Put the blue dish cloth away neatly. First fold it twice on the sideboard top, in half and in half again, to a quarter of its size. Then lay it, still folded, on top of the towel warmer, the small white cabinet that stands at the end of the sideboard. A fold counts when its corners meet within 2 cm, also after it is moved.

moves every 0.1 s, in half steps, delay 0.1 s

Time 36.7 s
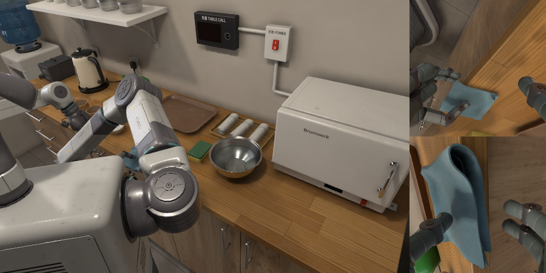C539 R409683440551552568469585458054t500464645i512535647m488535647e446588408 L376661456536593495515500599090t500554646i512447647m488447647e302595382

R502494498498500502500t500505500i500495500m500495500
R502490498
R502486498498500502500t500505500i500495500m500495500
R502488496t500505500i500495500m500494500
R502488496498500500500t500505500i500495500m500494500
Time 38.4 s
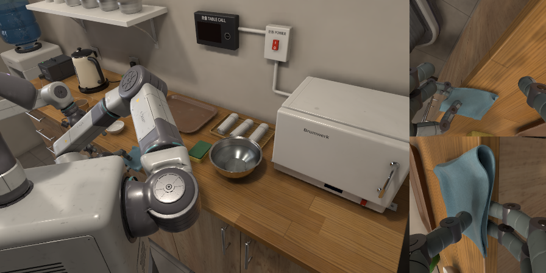C539 R407677438549558565465581453008t500487645i512514647m488510647e450582408 L376661456536593495515500599090t500554646i512447647m488447647e302595382

Rt500505500i500495500m500494499
Rt500505500i500495500m500494500
Rt500505500i500494500
Rt500506499i500494499m500494499
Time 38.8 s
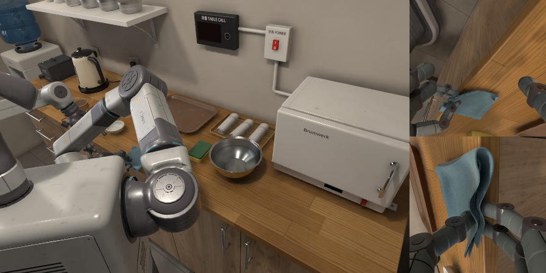C539 R407677438549558565465581453001t500490646i512509647m488506648e450582408 L376661456536593495515500599090t500554646i512447647m488447647e302595382

Rt500502499i500493499
Ri500493499m500495498
R504478502496500502500i500493499
R506454503495500505500t500508497i500497498m500493497
R509440505493500505500t500512496i500495497m500491496
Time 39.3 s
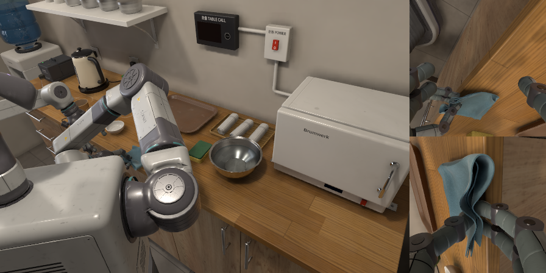C539 R407672439548560564464580452000t500489647i512505648m488505648e454579408 L376661456536593495515500599090t500554646i512447647m488447647e302595382

R509440505493500505500t500514494i500493495m500489495
R509440505493502507500i500492496
R507438507493502507500
R507438507491500505500
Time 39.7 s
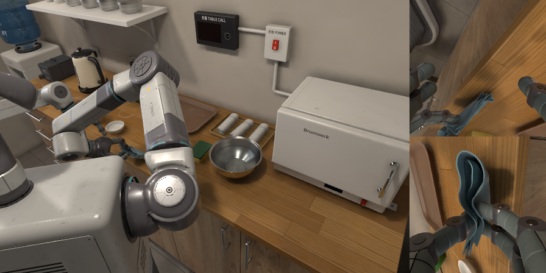C539 R409661440545565560460576448000t500490647i512506647m488505648e460573408 L376661456536593495515500599090t500554646i512447647m488447647e302595382

R507440505493500505500
R506458503497500504500
R504482500498500502500
hold
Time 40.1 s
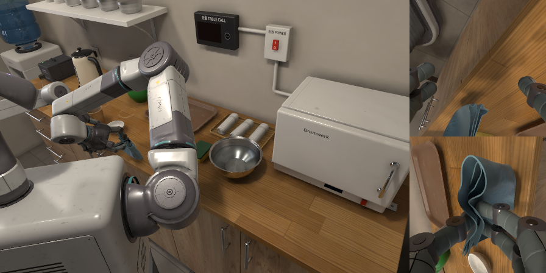C539 R410652441543570557458572444000t500490647i512506647m488505648e468568407 L376661456536593495515500599090t500554646i512447647m488447647e302595382

hold
hold
hold
hold
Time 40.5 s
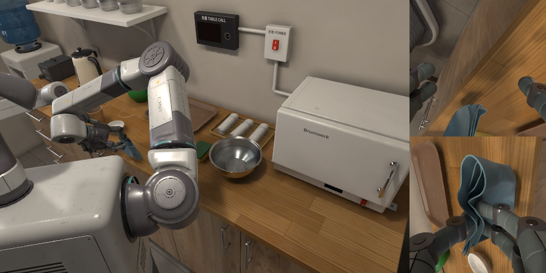C539 R409652441543570557458572444000t500490647i512506647m488505648e468568407 L376661456536593494515500599090t500554646i512447647m488447647e302595382

hold
hold
hold
R544470501e543478493
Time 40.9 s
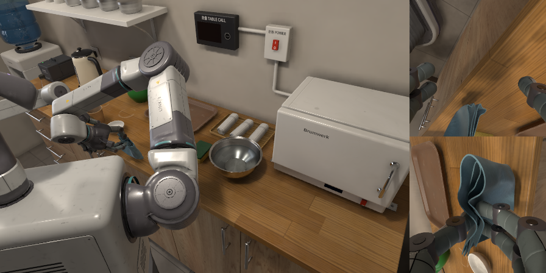C539 R409652441543570557458572444000t500490647i512506647m488505648e468568407 L376661456536593495515500599090t500554646i512447647m488447647e302595382

R589444502e588456481
R607434499498500502500
R609434499
R603436500
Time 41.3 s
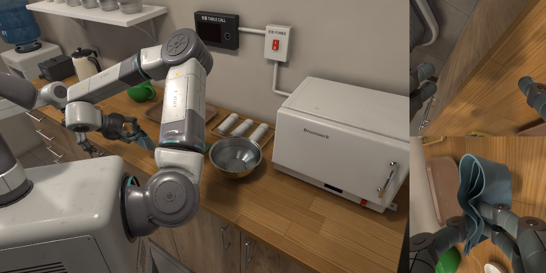C539 R430639442542571557458571444000t500490647i512506647m488505648e490559401 L376661456536593495515500599090t500554646i512447647m488447647e301595382

R601434500
R603434500498502500500
R601436500e604494441
R601436500e597500436
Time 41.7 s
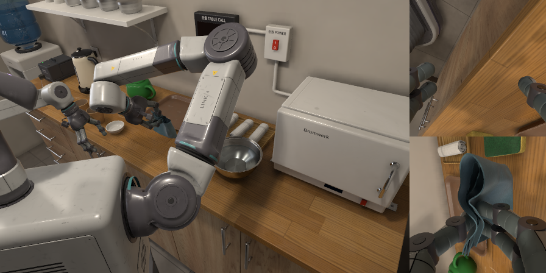C539 R449628442542571556457570443000t500490647i512506647m488505648e509556393 L376661456536593495514500599090t500554646i512447647m488447647e302595382

R603434500e597512432
R601436500e591524433
R601434502498500500500e585540436
R601434502e580560444
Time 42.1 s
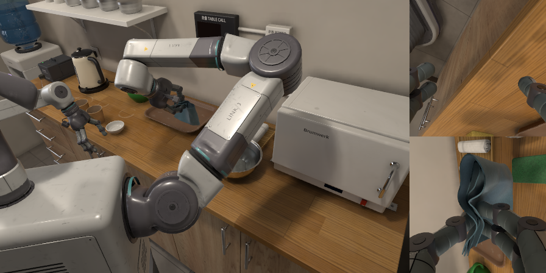C539 R474612443541572556457569442000t500490647i512506647m488505648e536561374 L376661456536593495515500599090t500554646i512447647m488447647e302595382

R603432500
R601434500e557564453
R601432500
R603438500498502500500
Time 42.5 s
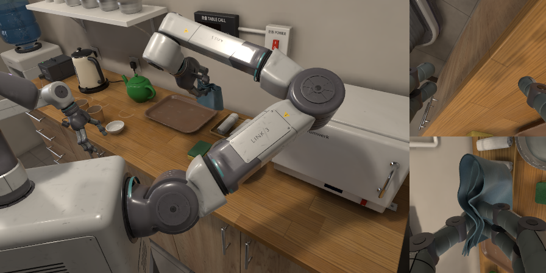C539 R496599443541572555457569442000t500490647i512506647m488505648e550576362 L376661456536593495515500599090t500554646i512447647m488447647e302595382

R602440498
R606446495e526558469
R608452493
R612458493
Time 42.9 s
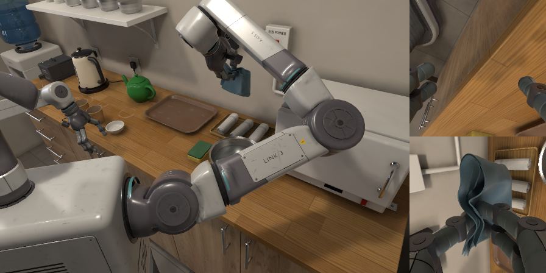C539 R520588443540573555456568441000t500490647i512506647m488505648e556588353 L376661456536593495514500599090t500554646i512447647m488447647e302595382

R607462489500500498500
R607470487
R603478488
R603484488
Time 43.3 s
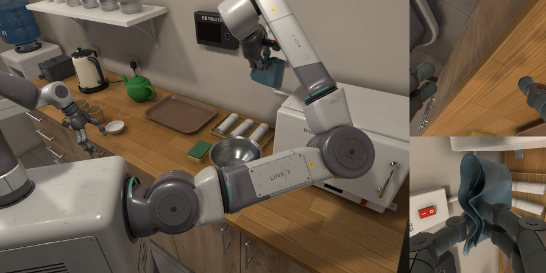C539 R541582441541573554456568441000t500490647i512506647m488505648e559595348 L376661456535593495515500599090t500554646i512447647m488447647e302595382

R605488485
R607494483
R609498481
R604500480
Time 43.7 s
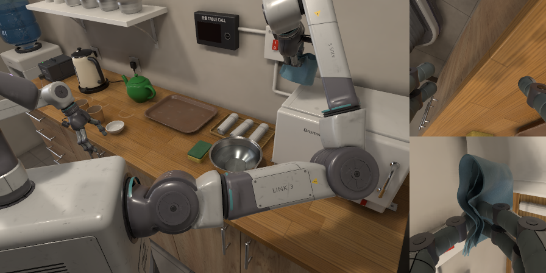C539 R564581439541573554456568441000t500490647i512506647m488505648e560602342 L376661456535593495515500599090t500554646i512447647m488447647e302595382

R605500482
R607502481
R602504480
R585516474
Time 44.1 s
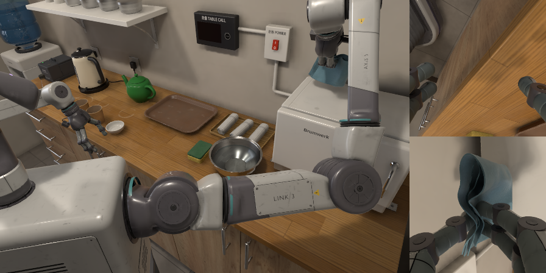C539 R590583435541573554456568441000t500490647i512506647m488505648e560607337 L376661456535593495514500599090t500554646i512447647m488447647e302595382

R559530471
R520540467
R490546465
R472544465
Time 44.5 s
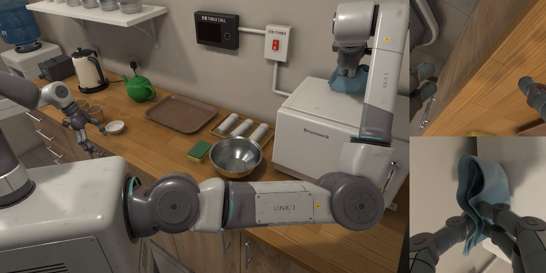C539 R597592428541573554456568441000t500490647i512506647m488505648e560614330 L376661456535593494515500599090t500554646i512447647m488447647e302595382

R470538465
R471536463
R474534465
R478530468
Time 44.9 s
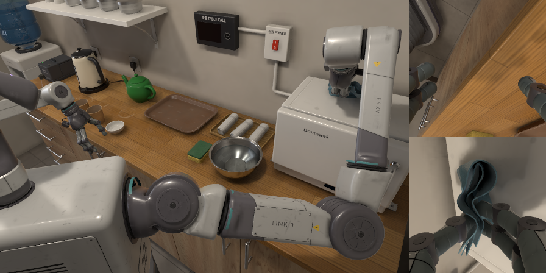C539 R592599422541573555456568442000t500490647i512506647m488505648e559620323 L376661456536593494515500599090t500554646i512447647m488447647e302595382

R481522476
R488510485
hold
hold
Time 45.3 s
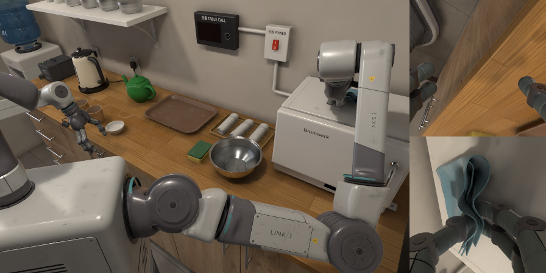C539 R589604418541573555456568442000t500490647i512506647m488505648e557625318 L376661456535593495514500599090t500554646i512447647m488447647e302595382

hold
hold
R498496496
R493496495
hold
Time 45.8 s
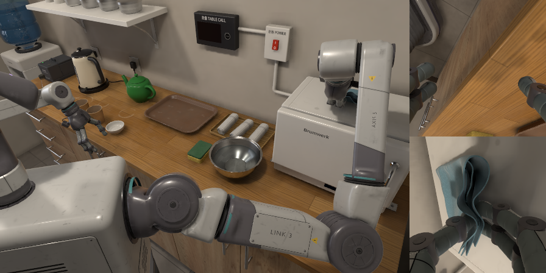C539 R589604418541573554456568441000t500490647i512506647m488505648e557625318 L376661456535593494515500599090t500554646i512447647m488447647e302595382

hold
hold
R498494496t500511495i500493497m500490495
Rt500501498i500503499m500502498
R495496495t500483500i500521501m500520500
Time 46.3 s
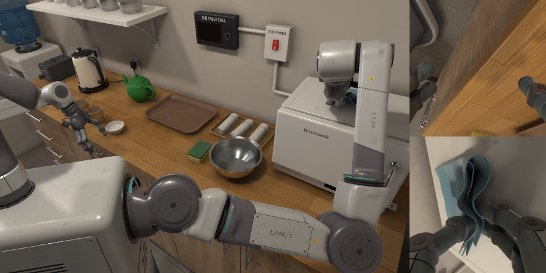C539 R589604418541573554456568441000t500490646i512506647m488505648e557625318 L376661456535593495515500599090t500554646i512447647m488447647e302595382

R495496495t500472499i500529500m500527499
R493494489t500472500i500528500m500527500
R488492483t500483499i500518499m500519499
R481494476i500516499m500516499
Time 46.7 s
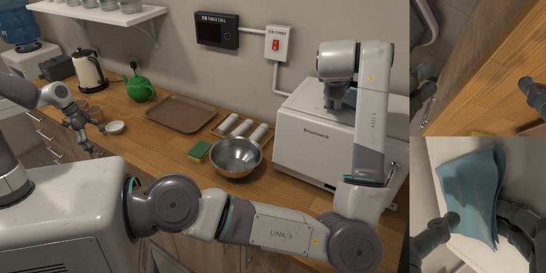C539 R588603417541573555456568442041t500467646i512526647m488525647e557625317 L376661456535593495515500599090t500554646i512447647m488447647e302595382

R478494470i500515500m500515500
R478492466i500514500m500514500
R480488464i500512500m500512500e497494478
R481470456496500502500i500510500m500510500e503474473
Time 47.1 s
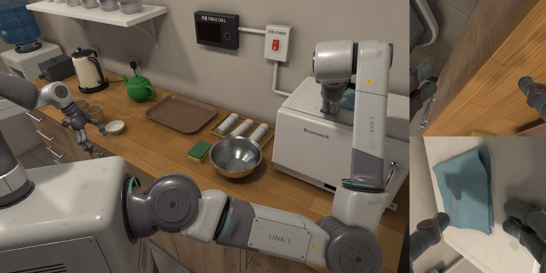C539 R584601412541573555456568442059t500461645i512537646m488536646e556627315 L376661456536593494515500599090t500554646i512447647m488447647e302595382

R484450450495500505500e507458477
R485436445497500504500i500498501m500498500e508454483
R488436449496500502500i500494501m500494501e507454487 Le504494502
R490460469496500502500i500493501m500493501e505470493
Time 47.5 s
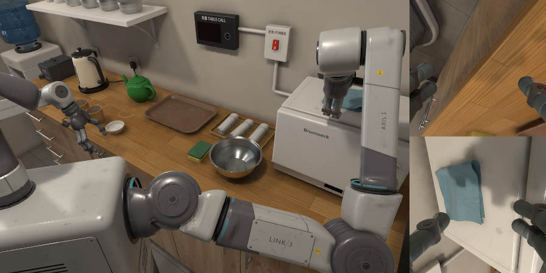C539 R580591400539576552454565440066t500461645i512544646m488544646e557618309 L376661456536593494515500599090t500554646i512447647m488447647e302596382

R495482489i500495500m500495500e502484502 L500492498502500500500
hold
hold
hold
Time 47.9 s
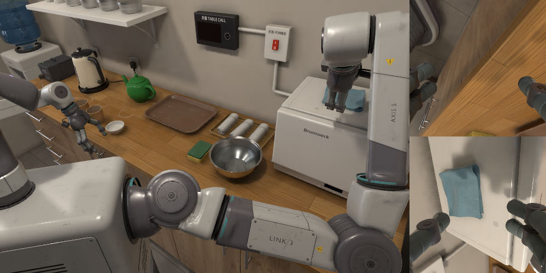C539 R580588398538577551454564439061t500461645i512539647m488538647e557616309 L376661456536593495514500599090t500554646i512447647m488447647e302594382

L498498498
hold
hold
hold
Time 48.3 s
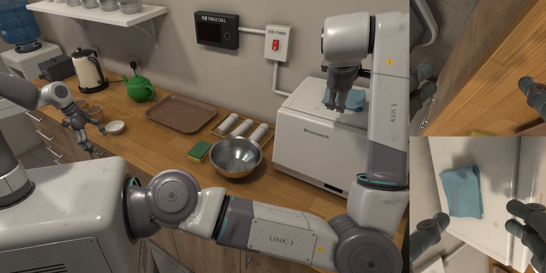C539 R580588398538577551454564439060t500461645i512538646m488538646e557616309 L376661456535593495514500599090t500554646i512447647m488447647e302595382

hold
hold
hold
hold
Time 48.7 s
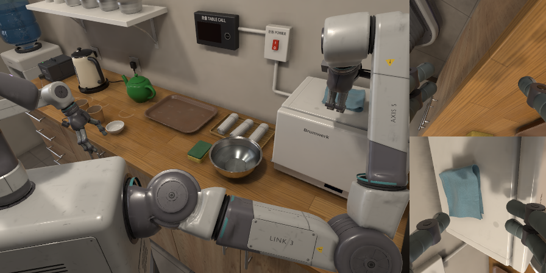C539 R580588398538577551454564439060t500461645i512538646m488538646e557616309 L376661456535593495514500599090t500554646i512447647m488447647e302595382

hold
hold
hold
hold
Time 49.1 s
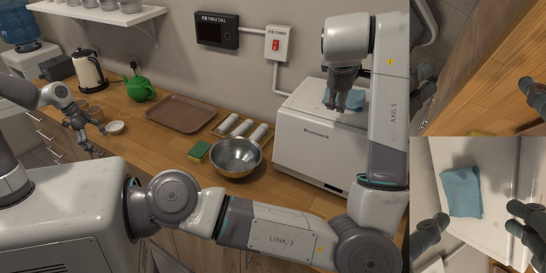C539 R580588398538577551454564439060t500461645i512538646m488538646e557616309 L376661456535593495514500599090t500554646i512447647m488447647e302595382

done
